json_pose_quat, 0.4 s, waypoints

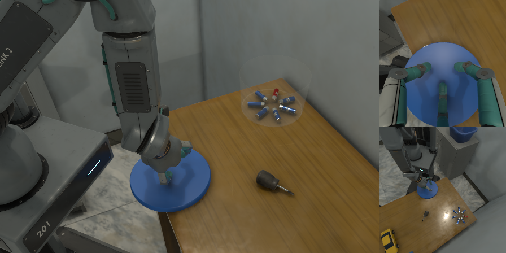R 311 238 42, -15 48 -87, 96 -16 -25, 51, tips 0 -34 147, 29 17 146, -28 16 146. Camera 647 -263 703, -35 65 -68, 91 41 -7
{"arm": {"position": [0.311, 0.238, 0.042], "rotation": [0.240, -0.754, -0.603, -0.094], "gripper": 0.051, "thumb": [0.000, -0.034, 0.147], "index": [0.029, 0.017, 0.146], "middle": [-0.028, 0.016, 0.146]}}

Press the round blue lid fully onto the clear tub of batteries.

{"arm": {"position": [0.311, 0.228, 0.075], "rotation": [0.264, -0.751, -0.596, -0.105], "gripper": 0.063, "index": [0.030, 0.017, 0.147], "middle": [-0.044, 0.024, 0.148]}}
